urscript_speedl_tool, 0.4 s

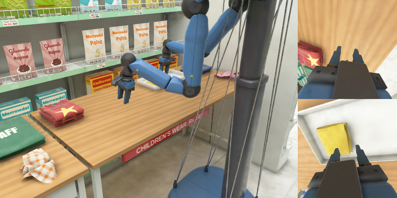R 106 570 1816, -13 99 -2, 71 11 70, 52. L -141 511 1189, -18 97 19, 68 26 -69, 40. Base. Camera 1454, -1 40 92, 100 1 0

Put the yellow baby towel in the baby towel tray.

speedl(in_tool([-0.003, 0.002, -0.026, -0.01, 0.02, 0.00]), a=5) # right
rq_move(114) # right
speedl(in_tool([0.000, 0.000, 0.000, 0.00, 0.00, 0.00]), a=5) # left
rq_move(146) # left
set_base([0.000, 0.000, 0.000])
